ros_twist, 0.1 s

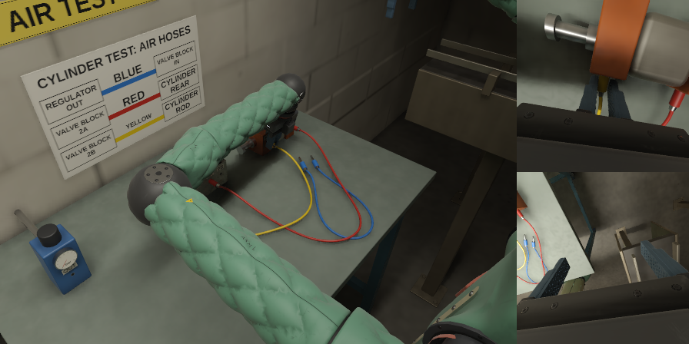R 740 -624 375, 0 1 -100, 0 -100 -1, 110. L 815 -175 52, 25 4 -97, 13 -99 -1, 17. Camera 102 510 783, 57 -50 -65, -66 -75 0

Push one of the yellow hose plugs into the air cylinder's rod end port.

right_twist: {linear: {x: 0.002, y: 0.000, z: -0.001}, angular: {x: 0.00, y: 0.00, z: 0.00}}
right_gripper: {position: 0.110}
left_twist: {linear: {x: -0.028, y: 0.012, z: 0.089}, angular: {x: 0.00, y: 0.00, z: 0.00}}
left_gripper: {position: 0.033}
